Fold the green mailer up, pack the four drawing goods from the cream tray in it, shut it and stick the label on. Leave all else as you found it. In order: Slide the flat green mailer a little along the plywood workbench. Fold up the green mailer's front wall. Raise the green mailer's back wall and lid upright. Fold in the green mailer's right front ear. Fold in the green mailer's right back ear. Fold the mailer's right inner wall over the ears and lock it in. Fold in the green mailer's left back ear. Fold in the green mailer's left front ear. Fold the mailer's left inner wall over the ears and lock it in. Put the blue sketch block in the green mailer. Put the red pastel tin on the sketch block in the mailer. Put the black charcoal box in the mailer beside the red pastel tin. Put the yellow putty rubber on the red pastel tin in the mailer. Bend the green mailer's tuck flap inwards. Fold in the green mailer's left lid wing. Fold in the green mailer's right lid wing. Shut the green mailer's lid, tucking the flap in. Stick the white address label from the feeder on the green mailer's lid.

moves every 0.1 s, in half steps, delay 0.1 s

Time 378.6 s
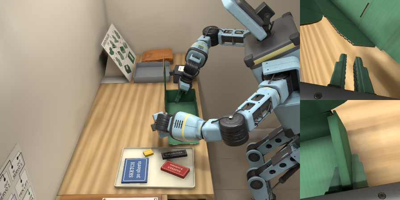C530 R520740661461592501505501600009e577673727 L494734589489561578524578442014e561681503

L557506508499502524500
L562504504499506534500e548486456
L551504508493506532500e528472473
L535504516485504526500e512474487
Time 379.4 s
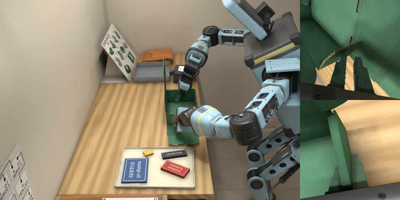C530 R520740661461592501505501600009e577673727 L513735595470565570491571430014e570675495

L513502540468498509500
L505504546462496507500
L494504558455494506500
L479504564455494506500
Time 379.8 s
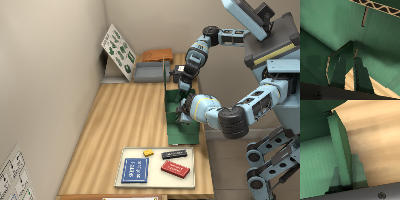C530 R520740661461592501505501600009e577673727 L516735605464578550488550414014e561673503

L463502562461494506500e423474620
L456502549472494504500
L458502533483496502500
L471502516493498500500
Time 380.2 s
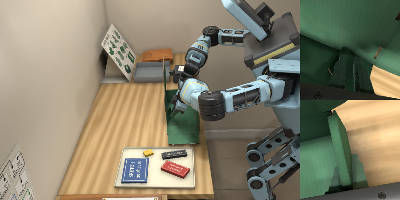C530 R520740661461592500505501600009e577673727 L509734616459587528491526404014e545669525

L489500502
L510494487508502499500
L532486474517504498500
L538466463521504496500
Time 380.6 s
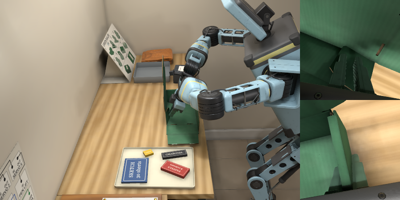C530 R520740661461592501505501600009e577673727 L509733615460586530490528405014e544669526

L534446461522504497500
L524442468520504497500
L514450475515504496500
R498540506502500504500 L504468488510504497500e524486471
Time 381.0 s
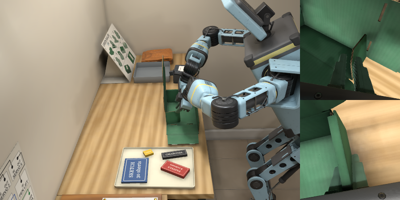C530 R520740661461592501505501600009e577673727 L517722607462582544488543410014e554667510

L498490496
hold
hold
hold
